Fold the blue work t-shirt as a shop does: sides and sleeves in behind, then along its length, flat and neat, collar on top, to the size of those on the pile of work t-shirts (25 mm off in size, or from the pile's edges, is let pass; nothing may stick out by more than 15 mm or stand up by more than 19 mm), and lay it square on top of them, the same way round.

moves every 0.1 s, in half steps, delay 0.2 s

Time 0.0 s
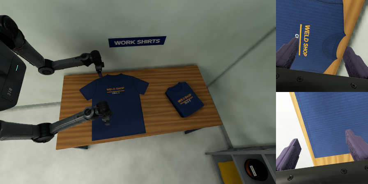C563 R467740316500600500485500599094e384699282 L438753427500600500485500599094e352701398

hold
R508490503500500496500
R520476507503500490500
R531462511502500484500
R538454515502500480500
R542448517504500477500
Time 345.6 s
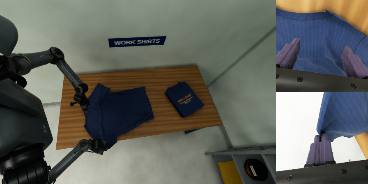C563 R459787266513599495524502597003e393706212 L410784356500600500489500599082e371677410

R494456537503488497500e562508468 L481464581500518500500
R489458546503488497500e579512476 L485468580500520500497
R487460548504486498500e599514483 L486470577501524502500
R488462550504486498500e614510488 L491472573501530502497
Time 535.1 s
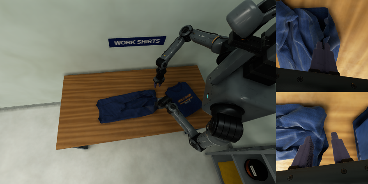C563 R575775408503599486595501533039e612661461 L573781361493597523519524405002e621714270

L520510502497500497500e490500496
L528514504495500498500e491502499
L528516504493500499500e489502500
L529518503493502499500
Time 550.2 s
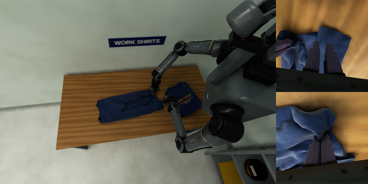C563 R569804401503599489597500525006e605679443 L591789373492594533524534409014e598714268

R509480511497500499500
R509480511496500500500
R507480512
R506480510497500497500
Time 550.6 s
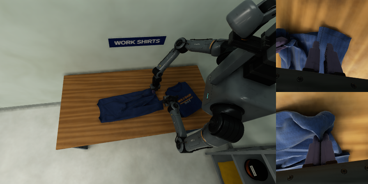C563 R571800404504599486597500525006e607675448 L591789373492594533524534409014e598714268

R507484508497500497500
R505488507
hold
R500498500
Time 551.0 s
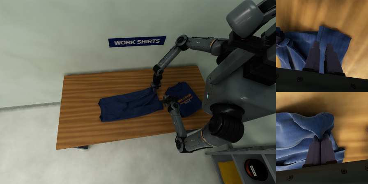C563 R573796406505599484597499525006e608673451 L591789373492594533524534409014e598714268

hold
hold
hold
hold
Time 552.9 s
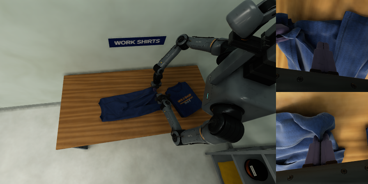C563 R573795406505599484597499525006e608673451 L574799385490591540523542412000e592713282

L493544505
L496540506
L498532505
L501518502
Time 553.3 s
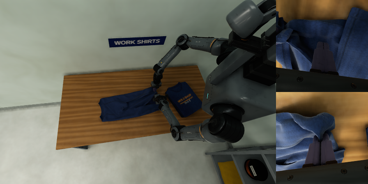C563 R573795406505599484597499525006e608673451 L572808387490591540523542412000e592713289

hold
L501504497500500500500
hold
hold
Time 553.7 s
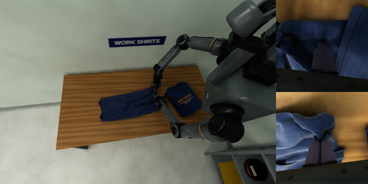C563 R573795406505599484597499525006e608673451 L572811388489591541523542412000e592713290

R501498502
R500494504
R499492509
R499492509
R499492509
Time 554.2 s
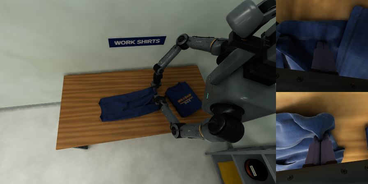C563 R572794407505599484597500525006e609672452 L572811388489591541523543412000e592713290

R499492509
R499492509
R500492506
R499492507498500501500
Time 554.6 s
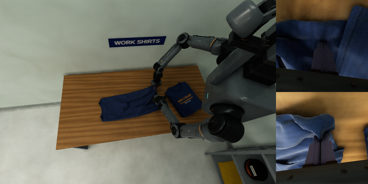C563 R572792409505599484597500525006e609671454 L572811388489591541523543412000e592713290

R499492509
R499492509
R499492509
R499492509
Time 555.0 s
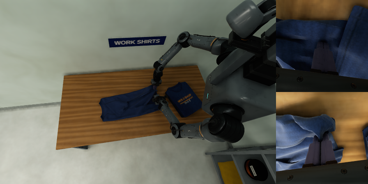C563 R572791410504598483597500525006e610669455 L572811388489590541523543412000e592713290

R499492509
R499492509
R499490509
R499490509
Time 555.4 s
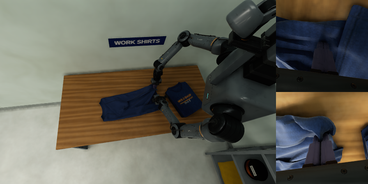C563 R572789412504598483597500525006e611668456 L572811388489590541523543412000e592713290

R499492509
hold
hold
hold
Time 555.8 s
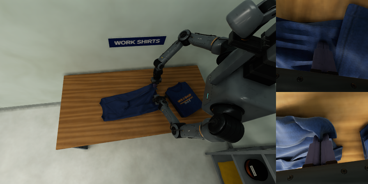C563 R572788413504598483597500525006e611667457 L572811388489590542523543413000e592713290

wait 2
R499504498
R500512494
R500518489
R501520487
R501522487
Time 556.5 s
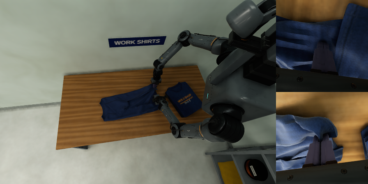C563 R571790412504598483597500525006e611669456 L572811388489590541523543413000e592713290

R501522487
R502520488
R500516489502500499515
R498510494503500501511
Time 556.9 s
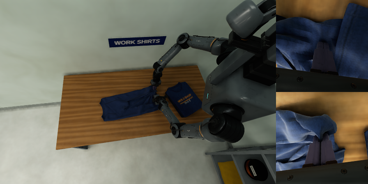C563 R572795409505598483597500525006e610672453 L572811388489590541523543413000e592713290

hold
R502500499
hold
hold
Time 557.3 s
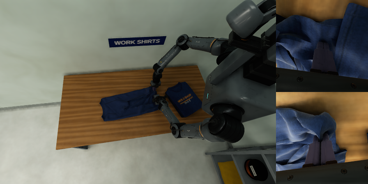C563 R571796409504599484597500525014e609673452 L572811388489590541523543413000e592713290

R500500500499500498516
hold
hold
hold
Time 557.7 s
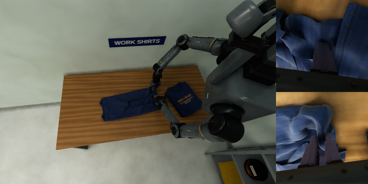C563 R571796409505599484597499525017e609673451 L572811388489590541523543413000e592713290

hold
hold
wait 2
R501500497500500500517
hold
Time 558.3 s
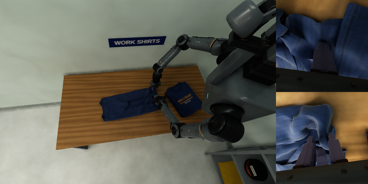C563 R571796409505599484597499525033e609673451 L572811388489590541523543413000e592713290

hold
R500500500
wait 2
R500498500
R499488503
R496476506
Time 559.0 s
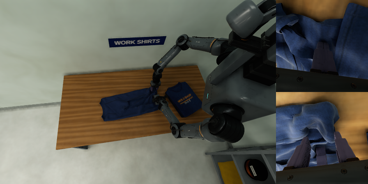C563 R571796409505599484597499525050e609673451 L572811388489590541523543413000e592713290

R492470507e497476514
R490466508e497474514
R488466507e498478512
R483468505498500501503e495480509
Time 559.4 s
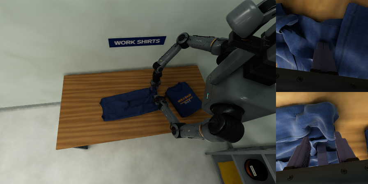C563 R570791410505599484597500525050e609669454 L572811388489590541523543413000e592713290

R477472503
R473472502497500499500
R470472500497500499495
R465476499497500499494
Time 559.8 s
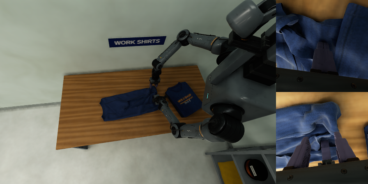C563 R566784411504598483597500525053e607665455 L572811388489590541523543413000e592713290

R464480497
R462484498
R465488499498500501500
R472492496
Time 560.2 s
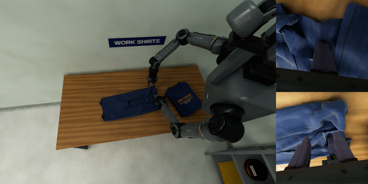C563 R558779411505598481597500525047e603663453 L572811388489590541523543413000e592713290

R486496497
hold
R500502500500500500503
hold
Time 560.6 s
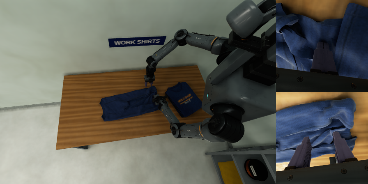C563 R553777410505598480597500525047e601663452 L572811388489590541523543412000e592713290

R500500500
R500500500500500500496
hold
hold
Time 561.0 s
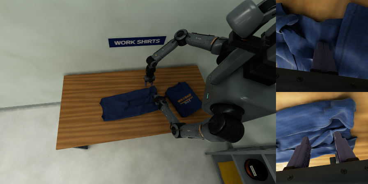C563 R553777410505598480597500525050e601663452 L572811388489590541523543412000e592713290

R502500499500500500506
hold
hold
R503512497
R508524494
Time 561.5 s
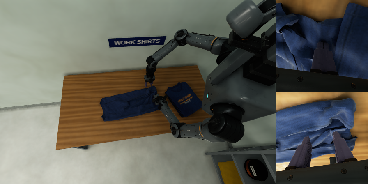C563 R553777410505598480597500525046e601663452 L572811388489590541523543412000e592713290

R513534490499500498505
R511538491499500498503
R511542491
R511546491
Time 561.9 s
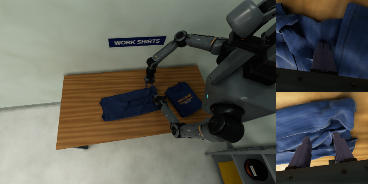C563 R555783409506598480597500525046e601667449 L572811388489590541523543412000e592713290

R510548492
R506550493
R505550496
R503548497
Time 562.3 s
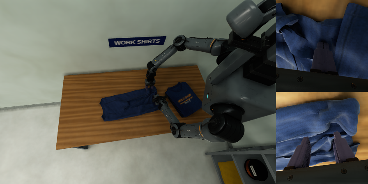C563 R557793407506598480597499525049e601673444 L572811388489590541523543412000e592713290

R501544497
R501542497
R501536497
R500530500
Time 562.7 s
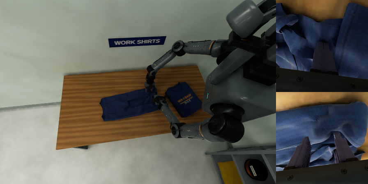C563 R558804407506598480597499525049e600680436 L572811388489590541523543412000e592713290

R500516500
hold
hold
hold
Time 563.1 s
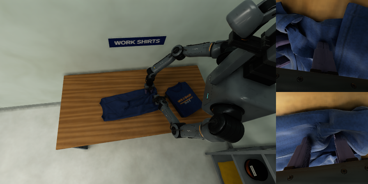C563 R558809406506598480597499525049e600683433 L572811388489590541523543413000e592713290

hold
hold
hold
R500502500500500500490
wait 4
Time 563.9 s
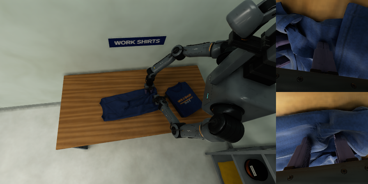C563 R558809407506598480597500525049e600683433 L572811388489590541523543412000e592713290

hold
hold
hold
R500500500500500500490
hold
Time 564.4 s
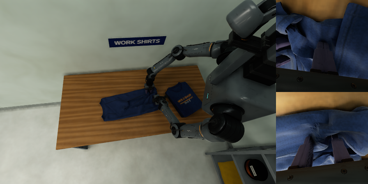C563 R558809406506598480597500525039e600683433 L572811388489590541523543412000e592713290

hold
hold
R501500497500500500490
hold
R500500500
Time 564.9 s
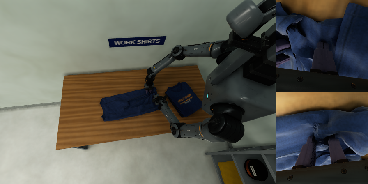C563 R558809407506598480597500525022e600683433 L572811388489590541523543412000e592713290

hold
R500500500500500500490
hold
hold
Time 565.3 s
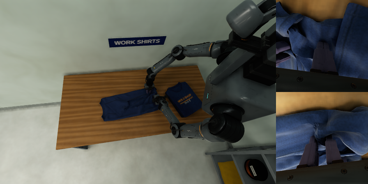C563 R558809406506598480597500525012e600683433 L572811388489590541523543412000e592713290

hold
R500500500500500500495
hold
hold
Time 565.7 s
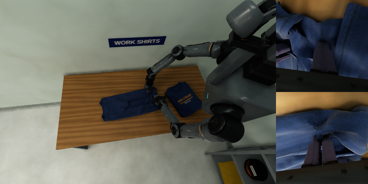C563 R558809406506598480597500525004e600683433 L572811388489590541523543412000e592713290

hold
R502500499
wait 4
L501506497
L501508497
L501508497
hold
hold
hold
L502508499
hold
hold
R498492501500500500538
R495484498500500500531
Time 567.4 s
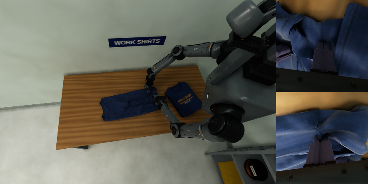C563 R558809406506598480597500525004e600683433 L572811388489591541523542412000e592713291

R493476499
R494474496500500500523 L501510497
R492470497e492478516
R490468496500500500492
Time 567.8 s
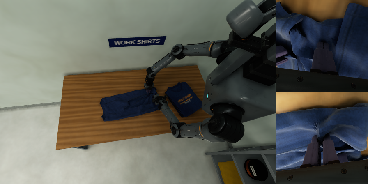C563 R557805406505598480597500525025e600680436 L572811388489590541523543412000e592713291

R490468496 L501508497
R491468495500500500492
R491466495
R490466496500500500496
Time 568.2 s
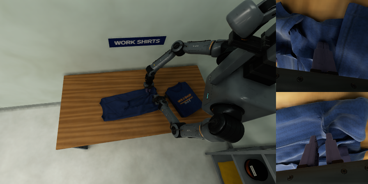C563 R555798405505598480597500525012e598675439 L572811388489590541523543412000e592713291

R492470497
R492474497500500500495
R494476496 L501510497
R496482495
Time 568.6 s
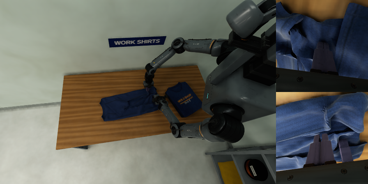C563 R553791404505598480597500525000e598671442 L572811388489590541523543412000e592713291

R497490497
R498496501
hold
hold
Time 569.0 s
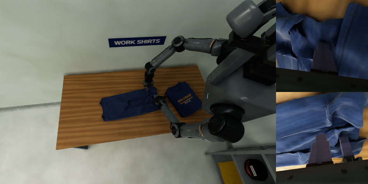C563 R552788403505598480597500525000e597670443 L572811388489590541523543412000e592713291

R505508502499500498540
R513514505499500498540
R518520506498498501540
R518524508500498500540
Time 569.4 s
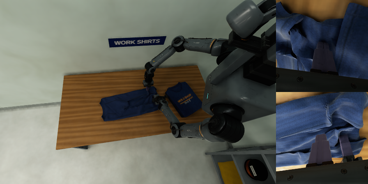C563 R552789404506598480597500525000e598671443 L572811388489590541523543412000e592713291

R518528508500500500540
R516530507500500500540
R511532506500500500527
R507534501
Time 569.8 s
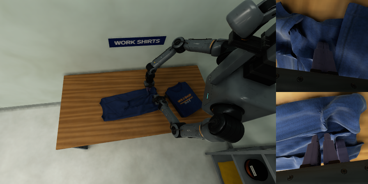C563 R556794405506598480597500526026e600674442 L572811388489590541523543412000e592713291

R504534500
R504534500
R504534500
R503532501
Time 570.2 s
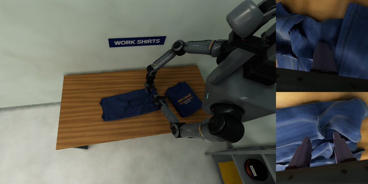C563 R557802406506598479597500526046e600679438 L572811388489590541523543412000e592713291

R501528502
R500522500
R503512501
hold
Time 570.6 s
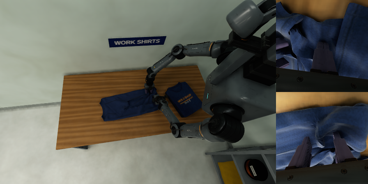C563 R558808406506598479597500526046e600683432 L572811388489590541523543412000e592713291

R501500502
R500500500500500500491
hold
hold
hold
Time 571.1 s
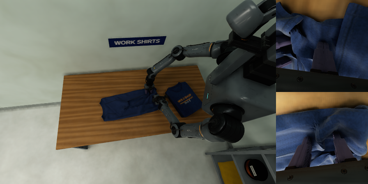C563 R558809406506598479597500526046e600683432 L572811388489590541523543412000e592713291

R500500500500500500491
hold
hold
hold
